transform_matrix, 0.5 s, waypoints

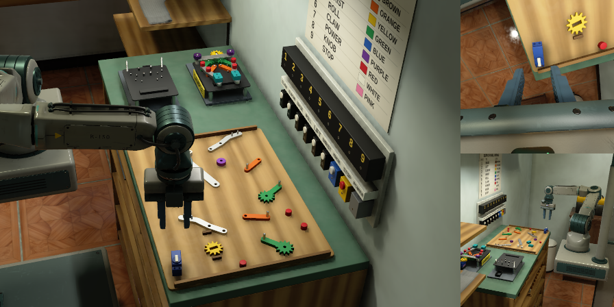R 336 -435 140, 0 1 -100, 98 -22 0, 36. Base. Camera 127 -1375 1038, 26 76 -60, 95 -30 3
matrix: 0.222 0.975 -0.002 0.336 0.975 -0.222 0.011 -0.435 0.010 -0.004 -1.000 0.140; gripper: 0.036
base: 0.000 0.000 0.000

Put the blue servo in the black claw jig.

matrix: 0.173 0.985 -0.001 0.336 0.985 -0.173 -0.002 -0.440 -0.002 0.000 -1.000 0.039
